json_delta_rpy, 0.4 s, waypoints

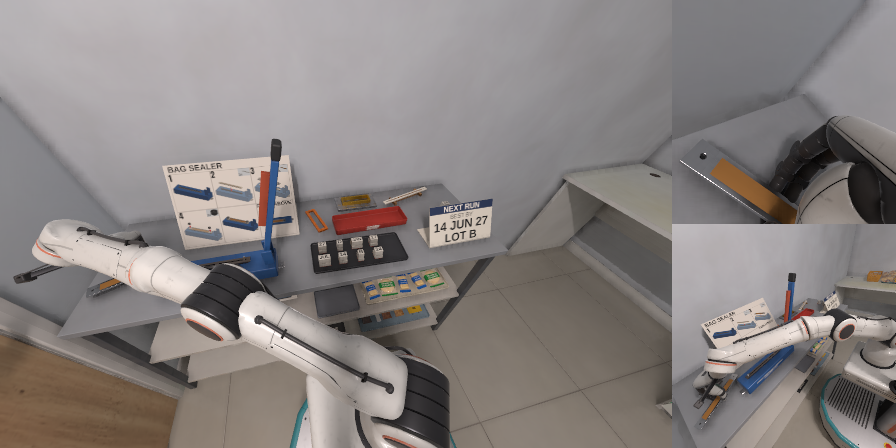R 566 700 827, 1 -2 -100, 92 39 0, 31, tips 22 39 176, 34 91 178, 9 91 178, -14 60 80, -31 59 72. Base. Camera 22 143 1447, 71 -15 -69, -20 -98 0

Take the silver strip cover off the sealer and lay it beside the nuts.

{"arm": {"position": {"x": 0.1, "y": -0.1, "z": 0.4}, "grip": 0.13, "thumb": {"thumb_x": 0.1, "thumb_y": -1.1, "thumb_z": 0.0}, "index": {"index_x": 0.0, "index_y": 1.0, "index_z": 0.0}, "middle": {"middle_x": -0.1, "middle_y": 1.0, "middle_z": 0.0}, "ring": {"ring_x": 0.0, "ring_y": -0.8, "ring_z": -0.1}, "little": {"little_x": 0.6, "little_y": 0.0, "little_z": -0.2}}, "base": {"forward": 0.0, "left": 0.1, "turn_left": 0.0}}
